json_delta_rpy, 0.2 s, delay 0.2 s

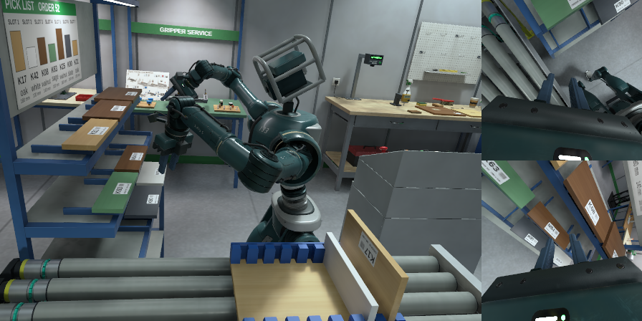R 483 -213 1260, 71 -12 -69, 60 -40 69, 30. L 444 226 1158, 21 -21 -96, -70 -71 0, 30. Base. Camera 366 1203 1580, -14 -92 -37, -99 11 8

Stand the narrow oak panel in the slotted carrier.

{"right": {"position": {"x": 16.9, "y": 46.5, "z": 0.7}, "rotation": {"roll": -0.9, "pitch": -1.8, "yaw": 6.3}}}
